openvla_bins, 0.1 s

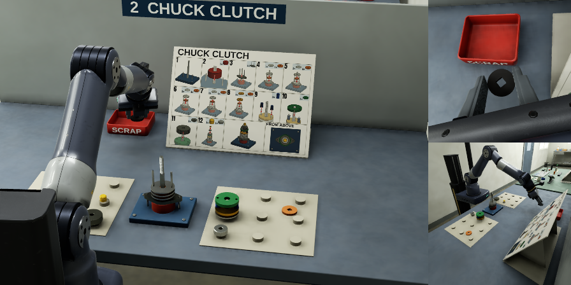R -227 -84 2097, -12 38 92, 98 -9 16, 38. Base. Camera 1012, 0 -88 -47

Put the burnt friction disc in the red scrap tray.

123 124 147 128 135 132 64 128 128 128
